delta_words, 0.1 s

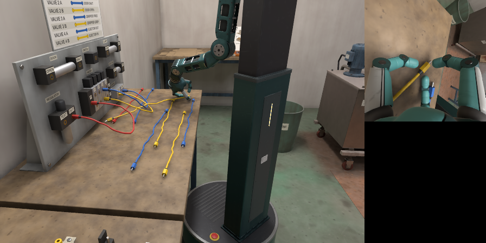R 23 477 1411, 47 75 46, 87 -33 -36, 37, tips 0 -24 137, 21 12 137, -27 16 137. Base. Camera 1290, -1 42 91, 100 2 0

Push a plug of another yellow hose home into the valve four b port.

R up 2 open 1t500500500i500500500m500500501 B500500500
